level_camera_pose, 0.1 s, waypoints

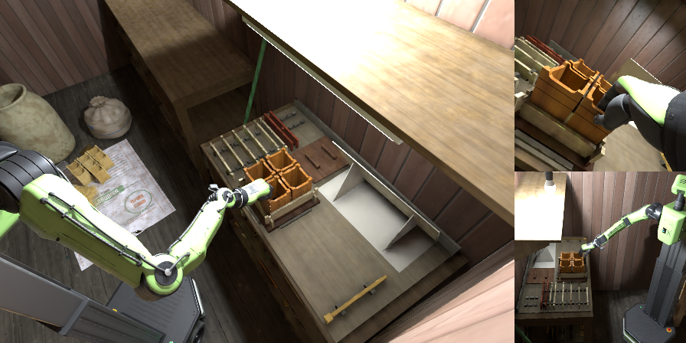R -45 905 570, 25 95 19, 77 -32 56, 2, tips 15 39 124, 20 56 126, 5 55 126, -10 38 58. Base. Camera 1054, -6 80 60, 100 8 0
R489726393525595519577468556002t500500500i500500500m500500500r500500500 B500500500

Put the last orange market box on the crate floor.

R489725393526595519577468556005t500497500i500502500m500502500
